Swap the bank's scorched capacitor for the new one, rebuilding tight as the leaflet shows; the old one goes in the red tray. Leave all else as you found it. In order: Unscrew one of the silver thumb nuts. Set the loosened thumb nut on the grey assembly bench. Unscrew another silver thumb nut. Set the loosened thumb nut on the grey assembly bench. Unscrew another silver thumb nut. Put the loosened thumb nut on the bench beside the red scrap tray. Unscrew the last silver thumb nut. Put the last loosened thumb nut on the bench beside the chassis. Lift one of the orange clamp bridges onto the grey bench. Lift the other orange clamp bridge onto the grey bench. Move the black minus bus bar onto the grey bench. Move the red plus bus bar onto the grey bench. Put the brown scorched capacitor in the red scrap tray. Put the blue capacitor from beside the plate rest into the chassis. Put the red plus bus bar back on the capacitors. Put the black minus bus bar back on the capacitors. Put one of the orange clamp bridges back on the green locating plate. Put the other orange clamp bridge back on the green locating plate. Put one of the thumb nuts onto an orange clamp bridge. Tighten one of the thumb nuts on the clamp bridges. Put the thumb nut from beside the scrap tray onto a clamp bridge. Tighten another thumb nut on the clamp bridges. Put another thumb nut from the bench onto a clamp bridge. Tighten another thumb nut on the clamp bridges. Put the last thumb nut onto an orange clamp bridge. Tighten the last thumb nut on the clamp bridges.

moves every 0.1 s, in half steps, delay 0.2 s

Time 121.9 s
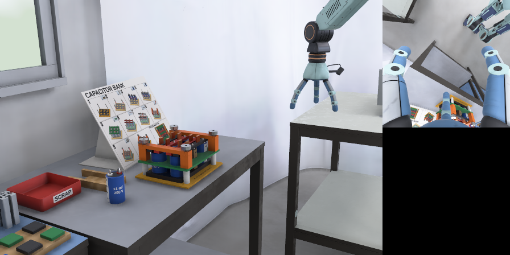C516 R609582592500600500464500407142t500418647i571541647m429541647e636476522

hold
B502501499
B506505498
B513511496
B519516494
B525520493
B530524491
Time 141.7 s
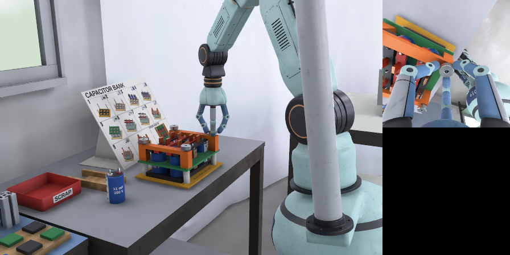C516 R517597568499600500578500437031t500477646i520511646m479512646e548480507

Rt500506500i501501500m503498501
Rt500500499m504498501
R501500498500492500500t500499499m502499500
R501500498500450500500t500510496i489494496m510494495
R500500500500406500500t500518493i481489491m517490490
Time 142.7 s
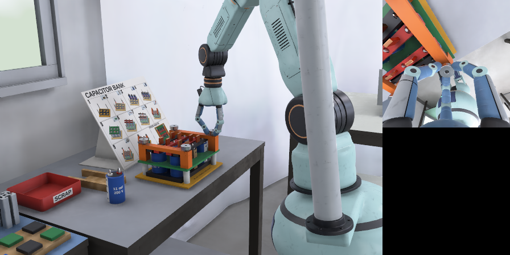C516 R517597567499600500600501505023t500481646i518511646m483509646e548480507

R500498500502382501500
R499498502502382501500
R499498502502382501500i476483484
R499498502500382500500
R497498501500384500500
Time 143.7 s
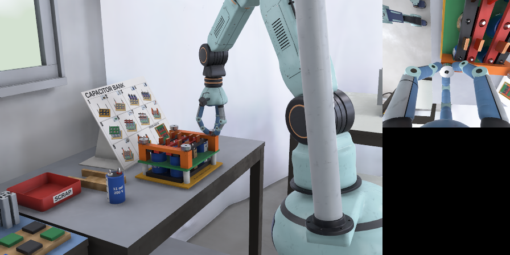C516 R517596568500600500434500575022t500482646i517511646m483509646e548480507

R496498499500382500500
R497498497502382501500
R497498497502380501500
R497498497500382500500
R499498497500382500500
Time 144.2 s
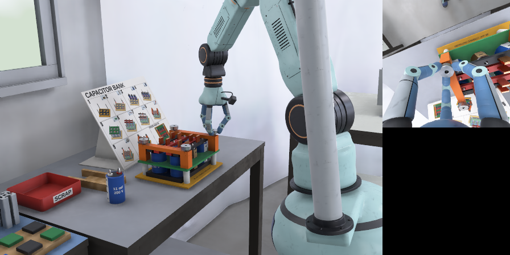C516 R517596568500600500404500473022t500481647i517511646m483509646e548480507

R499498496502382501500
R499498496502382501500t500517492i482487489m519489488
R499498496500380500500t500506498i494495497m507496497
R499498496500390500500t500499500i501501500m499501500
R501500498500432500500t500497500i503502500m497502500
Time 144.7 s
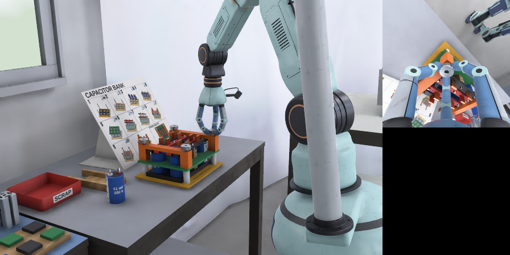C516 R517596568500600500483500401023t500481647i518510646m483509646e548480507

R501500498500478500500t500496499i504502500m496503500
Rt500494499i506503500m495504500
Rt500494499i503501500
R500500500500508500500t500497500
R500500500498550499500
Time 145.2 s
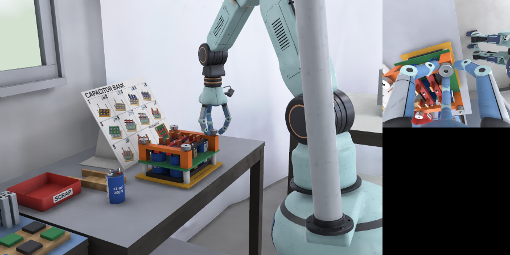C516 R517596567500600500525500403035t500474646i523513646m478512646e548480507

R500500500498594499500
R500500500500614500500t500501500
R500500500500616500500
R500500500500620500500
R500500500498616499500
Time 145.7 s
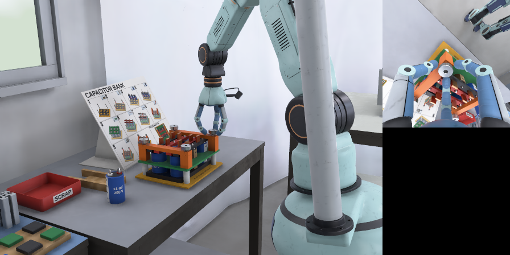C516 R517596567500600500455500410038t500473646i524513646m477514646e548480507

R500500500498618499500
R499500502500618500500
R500500500500618500500
R500500500499616502500
R500500500499618502500
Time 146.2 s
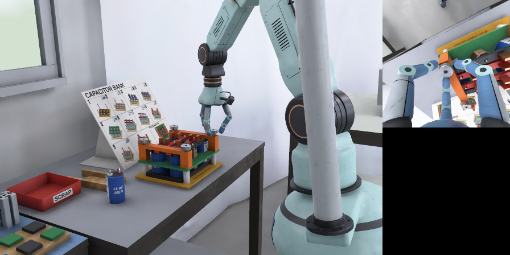C516 R517596568500600500400500501038t500473646i524513646m477514646e548480507

R500500500498618499500
R500500500498620499500
R500500500500616500500
R500500500500616500500
R500500500500616500500
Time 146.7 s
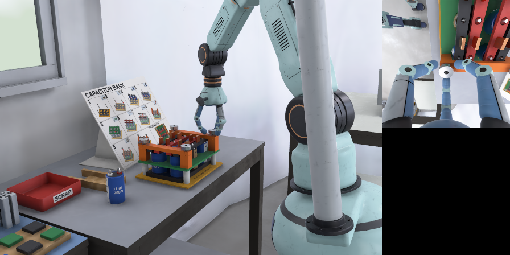C516 R517596567500600500459500591038t500473646i524513646m477514646e548480507

R500500500499616502500
R500500500499618502500
R502500501498616499500
R500500500498618499500
R500500500500618500500
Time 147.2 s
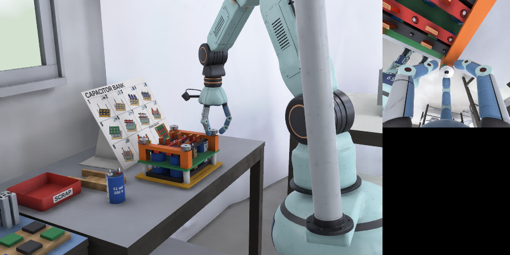C516 R517596567499600500564500577038t500473646i524513646m477514646e548480507

R500500500500620500500
R500500500500618500500
R500500500498618499500t500505500i496498500m504497500
R500500500498616499500
R500500500500608500500t500505500
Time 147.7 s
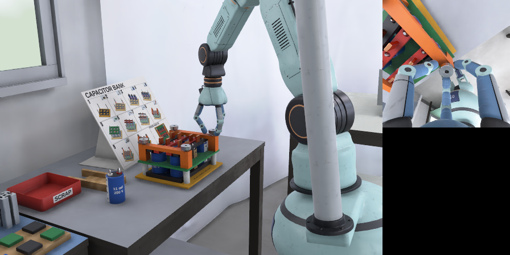C516 R517596567500600500597500475038t500473646i523513646m477514646e548480507

R500500500500568500500t500505500i496498500m504498500
R500500500500524500500t500500501i496498500m504498500
R500500500t500499500i496498500m504498500
Rt500502499i499499500m501500500
R500500500500492500500t500511496i490494495m510494495
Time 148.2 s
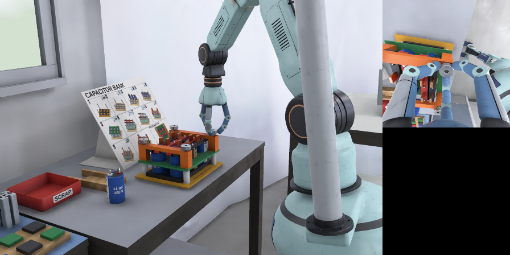C516 R517596568500600500563500422027t500478647i519511647m482510647e548480507

R500500500500450500500t500519492i480489488m520489488
R500500500500404500500t500523488i473485482m526485482
R501500498502386501500m526486483
R501498498502384501500t500521489i475484484
R501498498500382500500
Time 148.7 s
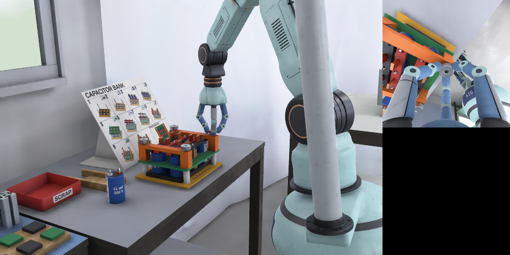C516 R517596568500600500592500461023t500481646i517511646m483509646e548480507

R500498500500382500500
R500498500502380501500
R500498500502382501500
R500498500500382500500
R500498500500384500500
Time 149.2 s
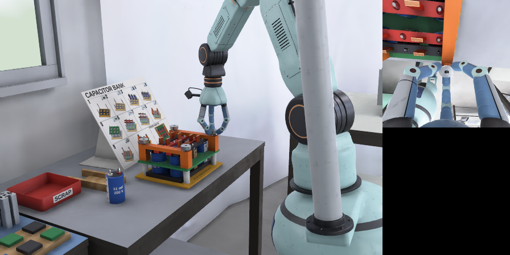C516 R517596567499600500575500567022t500481646i517511646m484510646e548480507

R498498499502382501500
R498498499502382501500
R498498499500380500500m525487484
R498498499500382500500
R498498499500382500500
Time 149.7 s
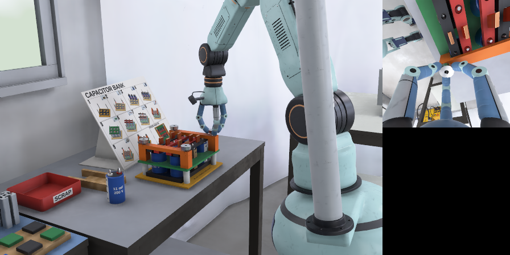C516 R517596568499600500473500596022t500481646i517511646m483509646e548480507

R498498499502382501500
R498498499502382501500m526487483
R499498497500382500500
R499498497500382500500
R499498497502382501500
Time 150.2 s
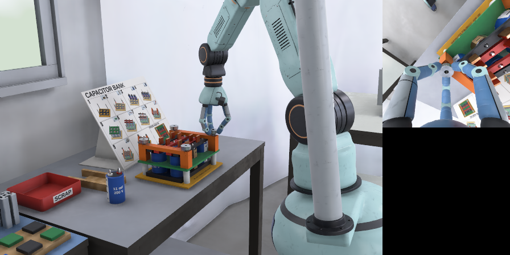C516 R517596568500600500401500517022t500481646i517511646m483509646e548480507

R499498497502382501500
R499498497500384500500
R499498497500384500500
R499498497502382501500t500516492i481488489m521491489
R499498497502382501500t500506498i493496497m507497497
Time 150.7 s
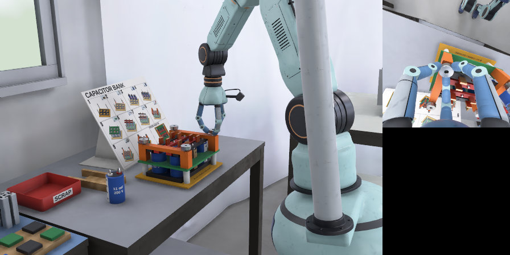C516 R517596568500600500442499419022t500481646i517510646m483509646e548480507

R499498497500392500500t500499500i500501500m499500500
R501500498500432500500t500497500i502502500m497501500
R501500498500476500500t500496500i504502500m496503500
Rt500495500i505502500m495504500
Rt500495499
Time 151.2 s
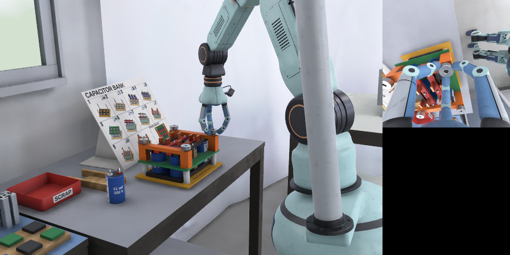C516 R517596568500600500524500403028t500478647i519512646m481510646e548480507

Rt500497499i502501500
R500500500500508500500t500499500
R500500500500546500500
R500500500500586500500
R500500500500604500500
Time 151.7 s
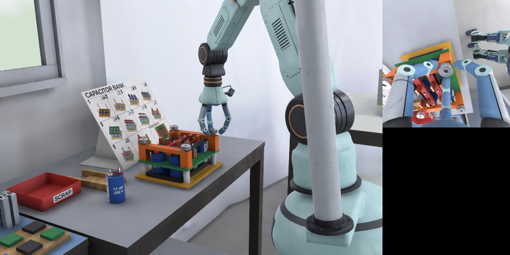C516 R517596567500600500518500402038t500472646i523514647m476514646e548480507

R500500500498606499500
R500500500498608499500
R499500502498608499500
R500500500500608500500
R500500500500608500500
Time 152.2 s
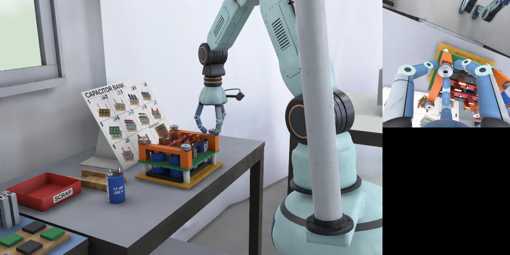C516 R517596567500600500428500431038t500473647i523514646m476514646e548480507

R500498500498606499500
R500498500498606499500
R500500500500606500500
R500500500500608500500
R500500500498606499500
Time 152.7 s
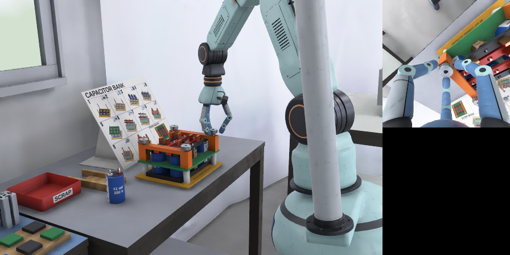C516 R517596567500600500404500526038t500473647i523514646m476514646e548480507

R500500500498606499500t500505500i496497500m504498500
R500500500500606500500
R500500500500598500500t500505500m504498500
R500500500500562500500t500505500i496498500m504498500
Rt500505500i496498500m504497500
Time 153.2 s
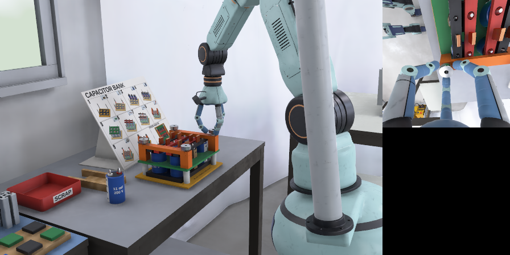C516 R517596567500600500472500596030t500477647i520511647m479512646e548480507

R500500500500504500500t500505500i495498500m501499500
Rt500504498i494497497m505496497
Rt500512494i484491491m516490492
R500500500500492500500t500518490i477487485m523486486
R500500500500454500500
